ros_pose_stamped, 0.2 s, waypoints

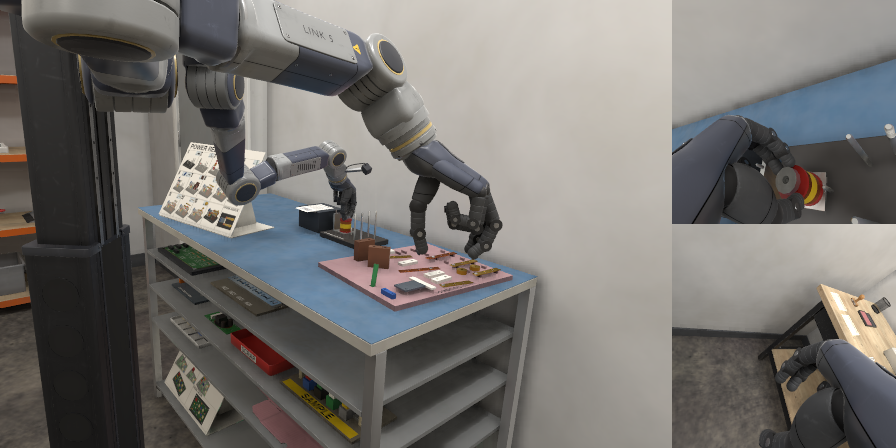R 492 -240 257, 1 0 -100, 100 0 1, 49, tips 15 14 125, 24 79 126, 6 78 125, -10 40 66, -21 40 60. L 385 661 80, 0 1 -100, -35 -94 -1, 27, tips 16 -26 124, 23 -68 125, 6 -68 125, -10 -41 66, -21 -39 60. Base. Camera 344 -817 428, 1 97 -25, 100 0 4
right_pose: {position: {x: 0.4923, y: -0.2404, z: 0.2572}, orientation: {x: 0.707, y: 0.707, z: 0.000, w: 0.003}}
right_gripper: {position: 0.0491}
right_thumb: {thumb_x: 0.0150, thumb_y: 0.0144, thumb_z: 0.1245}
right_index: {index_x: 0.0239, index_y: 0.0787, index_z: 0.1256}
right_middle: {middle_x: 0.0059, middle_y: 0.0784, middle_z: 0.1254}
right_ring: {ring_x: -0.0102, ring_y: 0.0399, ring_z: 0.0664}
right_little: {little_x: -0.0212, little_y: 0.0395, little_z: 0.0596}
left_pose: {position: {x: 0.3851, y: 0.6614, z: 0.0798}, orientation: {x: -0.984, y: 0.177, z: 0.000, w: 0.008}}
left_gripper: {position: 0.0266}
left_thumb: {thumb_x: 0.0156, thumb_y: -0.0260, thumb_z: 0.1239}
left_index: {index_x: 0.0234, index_y: -0.0676, index_z: 0.1249}
left_middle: {middle_x: 0.0061, middle_y: -0.0676, middle_z: 0.1252}
left_ring: {ring_x: -0.0102, ring_y: -0.0406, ring_z: 0.0659}
left_little: {little_x: -0.0211, little_y: -0.0393, little_z: 0.0598}
base: {forward: 0.0000, left: 0.0000, turn_left: 0.000}

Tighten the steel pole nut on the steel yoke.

right_gripper: {position: 0.0492}
right_thumb: {thumb_x: 0.0151, thumb_y: 0.0142, thumb_z: 0.1245}
right_middle: {middle_x: 0.0058, middle_y: 0.0775, middle_z: 0.1254}
right_little: {little_x: -0.0217, little_y: 0.0396, little_z: 0.0591}
left_pose: {position: {x: 0.3846, y: 0.6620, z: 0.0797}, orientation: {x: -0.947, y: 0.322, z: 0.000, w: 0.007}}
left_gripper: {position: 0.0208}
left_thumb: {thumb_x: 0.0145, thumb_y: -0.0283, thumb_z: 0.1240}
left_index: {index_x: 0.0234, index_y: -0.0653, index_z: 0.1249}
left_middle: {middle_x: 0.0061, middle_y: -0.0658, middle_z: 0.1252}
left_ring: {ring_x: -0.0102, ring_y: -0.0406, ring_z: 0.0654}
left_little: {little_x: -0.0208, little_y: -0.0394, little_z: 0.0599}
